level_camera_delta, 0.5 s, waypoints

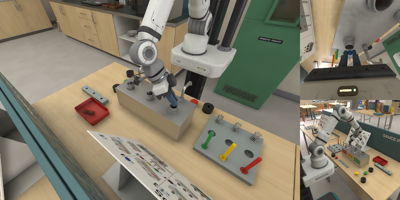R 90 376 377, 51 86 -8, 16 0 99, 14. Base. Camera 556, -1 70 72, 100 2 0

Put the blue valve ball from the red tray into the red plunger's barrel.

R501509500500500500495 B500500500
